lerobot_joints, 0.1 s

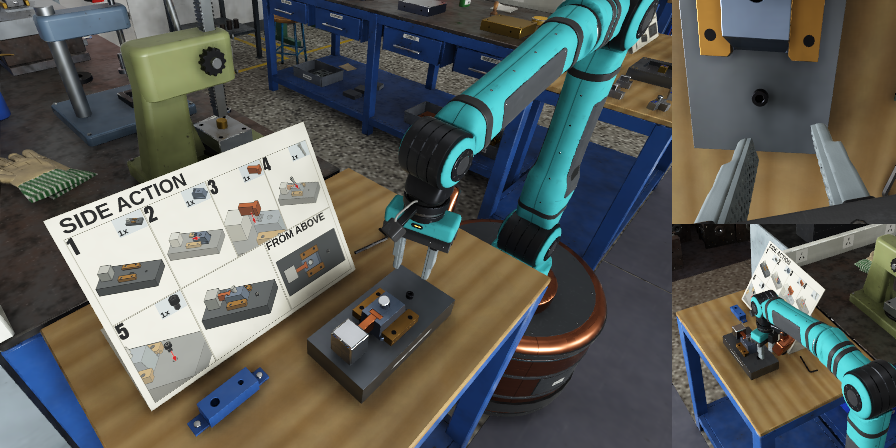R joints 26 -1 107 -1 74 161, 579 -258 85, 1 -1 -100, -12 -99 1, 42. Base. Camera 1114 -205 603, -72 -27 -64, -36 93 3
{"j1.pos": 25.7, "j2.pos": -0.9, "j3.pos": 106.8, "j4.pos": -0.6, "j5.pos": 73.6, "j6.pos": 161.5, "grip.pos": 38, "forward.pos": 0.0, "left.pos": 0.0, "turn_left.pos": 0.0}

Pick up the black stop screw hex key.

{"j1.pos": 30.4, "j2.pos": -5.2, "j3.pos": 111.3, "j4.pos": -2.1, "j5.pos": 73.2, "j6.pos": 156.3, "grip.pos": 38, "forward.pos": 0.0, "left.pos": 0.0, "turn_left.pos": 0.0}
